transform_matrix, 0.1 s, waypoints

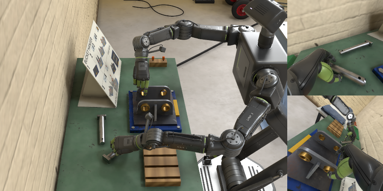R 558 17 963, -1 1 -100, -2 100 1, 42, tips 15 8 124, 15 85 126, 6 43 74, -10 40 66, -21 40 59. L 671 324 876, 19 -44 -88, -98 -6 -18, 32, tips 15 -13 125, 15 -77 125, 6 -44 74, -10 -40 66, -22 -39 60. Base. Camera 646 1501 2072, -4 -79 -61, -100 3 3
right matrix: -1.000 -0.018 -0.010 0.558 -0.018 1.000 0.011 0.017 0.009 0.011 -1.000 0.963; gripper: 0.042; thumb: 0.015 0.008 0.124; index: 0.015 0.085 0.126; middle: 0.006 0.043 0.074; ring: -0.010 0.040 0.066; little: -0.021 0.040 0.059
left matrix: -0.026 -0.982 0.187 0.671 -0.894 -0.061 -0.443 0.324 0.447 -0.179 -0.877 0.876; gripper: 0.032; thumb: 0.015 -0.013 0.125; index: 0.015 -0.077 0.125; middle: 0.006 -0.044 0.074; ring: -0.010 -0.040 0.066; little: -0.022 -0.039 0.060
base: 0.000 0.000 0.000

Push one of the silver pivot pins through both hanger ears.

right matrix: -1.000 -0.006 -0.006 0.558 -0.006 1.000 0.014 0.017 0.006 0.014 -1.000 0.963; gripper: 0.040; middle: 0.006 0.044 0.074; little: -0.022 0.040 0.059
left matrix: -0.129 -0.981 0.145 0.671 -0.921 0.064 -0.384 0.324 0.367 -0.183 -0.912 0.878; gripper: 0.022; thumb: 0.016 -0.022 0.124; index: 0.016 -0.071 0.124; middle: 0.006 -0.044 0.072; ring: -0.010 -0.040 0.063; little: -0.021 -0.039 0.058
base: 0.000 0.000 0.001
